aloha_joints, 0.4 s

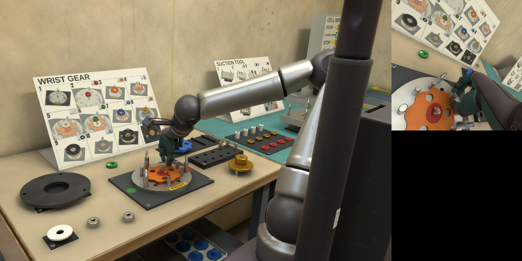R joints 72 30 99 119 -77 57 83, 490 11 898, 7 -4 -100, 93 -36 8, 14, tips 15 32 124, 24 62 125, 6 62 125, -10 41 62, -22 40 56. Torso joints 499. Base. Camera -242 604 1338, 68 -65 -34, -68 -73 5
[1.260, 0.519, 1.727, 2.074, -1.337, 0.987, 1.444, 0.15, 0.015, 0.032, 0.124, 0.024, 0.062, 0.125, 0.006, 0.062, 0.125, -0.010, 0.041, 0.062, -0.022, 0.040, 0.056, 0.499, 0.000, 0.000, 0.000]

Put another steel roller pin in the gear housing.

[1.393, 0.557, 1.846, 2.020, -1.282, 1.044, 1.313, 0.17, 0.014, 0.032, 0.124, 0.024, 0.062, 0.125, 0.006, 0.062, 0.125, -0.010, 0.041, 0.065, -0.022, 0.040, 0.058, 0.499, 0.000, 0.000, 0.000]
